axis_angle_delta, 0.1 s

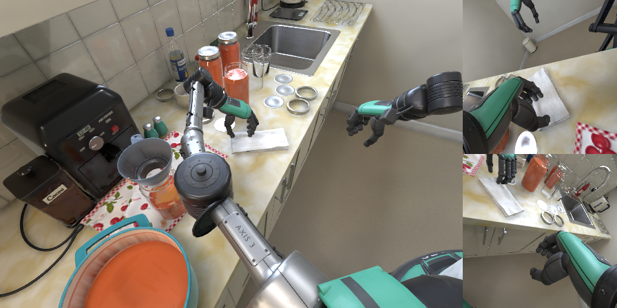R 450 -106 102, -2 -1 -100, 98 17 -2, 36, tips 15 21 124, 21 72 126, 4 73 126, -13 73 122, -27 75 109. L 616 195 55, 0 -1 -100, 17 99 -1, 41, tips 15 -19 125, 21 -75 126, 4 -75 125, -13 -75 121, -27 -78 109. Camera 99 322 576, 64 -11 -76, -25 -97 -7

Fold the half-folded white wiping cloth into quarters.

right position: 0.0 0.0 0.0; gripper: 3.7; thumb: 0.0 0.0 0.1; index: 0.0 0.0 0.0; middle: 0.0 0.0 0.0; ring: 0.0 0.0 0.0; little: 0.0 0.0 0.0
left position: 0.0 0.0 -0.2; rotation: 0.67 0.05 0.74 0.1; gripper: 4.1; thumb: 0.0 0.0 0.0; index: 0.0 -0.1 0.0; middle: 0.0 0.1 0.0; ring: 0.0 0.0 0.0
